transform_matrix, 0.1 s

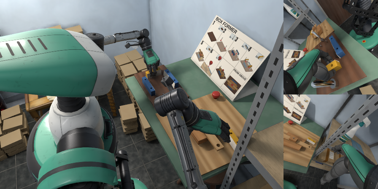R 380 -104 1140, 0 0 -100, 100 0 0, 96, tips 15 -12 123, 21 106 124, 4 106 125, -13 107 122, -28 104 102. L 361 568 850, 3 -1 -100, -21 98 -2, 20, tips 15 -31 124, 23 -66 125, 6 -66 125, -10 -43 56, -22 -42 51. Base. Camera 165 -477 1743, 9 70 -71, 98 -20 -8
right matrix: 0.000 1.000 -0.003 0.380 1.000 0.000 0.000 -0.104 0.000 -0.003 -1.000 1.140; gripper: 0.096; thumb: 0.015 -0.012 0.123; index: 0.021 0.106 0.124; middle: 0.004 0.106 0.125; ring: -0.013 0.107 0.122; little: -0.028 0.104 0.102
left matrix: -0.977 -0.212 0.026 0.361 -0.212 0.977 -0.013 0.568 -0.023 -0.019 -1.000 0.850; gripper: 0.020; thumb: 0.015 -0.031 0.124; index: 0.023 -0.066 0.125; middle: 0.006 -0.066 0.125; ring: -0.010 -0.043 0.056; little: -0.022 -0.042 0.051
base: 0.000 0.000 0.000

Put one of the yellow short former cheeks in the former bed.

right matrix: 0.000 1.000 -0.003 0.380 1.000 0.000 -0.001 -0.104 -0.001 -0.003 -1.000 1.140
left matrix: -0.977 -0.212 0.024 0.360 -0.212 0.977 -0.012 0.569 -0.021 -0.017 -1.000 0.849; gripper: 0.022; thumb: 0.015 -0.029 0.124; index: 0.023 -0.068 0.125; middle: 0.006 -0.068 0.125; little: -0.021 -0.042 0.051
